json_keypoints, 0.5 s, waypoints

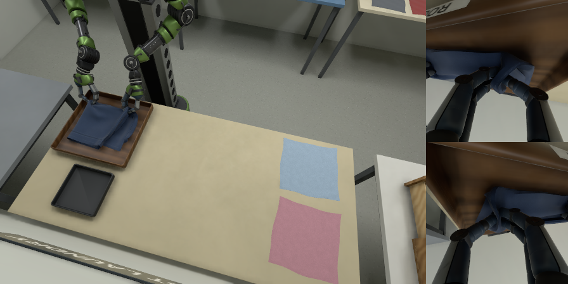R 395 -100 56, 59 34 -73, -36 92 15, 2, tips 0 -8 144, 12 10 146, -12 12 147. L 393 104 57, 59 -34 -73, 34 93 -16, 0, tips 0 13 143, 12 -2 144, -12 -1 146. Base. Camera 957 682 1016, -46 -9 -88, -25 97 3
{"right": {"points": [324.4, -141.5, 144.1, 398.7, -110.3, 54.5, 390.9, -90.2, 57.7], "thumb": [0.0, -7.7, 143.8], "index": [11.5, 10.2, 145.8], "middle": [-11.5, 12.2, 146.6]}, "left": {"points": [321.8, 145.5, 144.5, 396.0, 113.7, 55.2, 389.1, 95.2, 58.3], "thumb": [0.0, 12.7, 143.2], "index": [11.5, -2.0, 144.2], "middle": [-11.5, -0.7, 145.8]}, "base": [0.0, 0.0, 0.000]}

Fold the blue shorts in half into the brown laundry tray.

{"right": {"points": [322.8, -144.0, 143.9, 396.9, -111.9, 54.6, 389.8, -93.5, 57.6], "thumb": [0.0, -3.7, 139.3], "index": [11.5, 6.7, 142.3], "middle": [-11.5, 6.7, 142.1]}, "left": {"points": [321.0, 147.2, 144.4, 395.5, 115.6, 55.2, 388.6, 97.1, 58.3], "thumb": [0.0, 7.2, 139.7], "index": [11.5, -5.0, 142.7], "middle": [-11.5, -1.7, 142.8]}, "base": [0.0, -0.2, 0.000]}
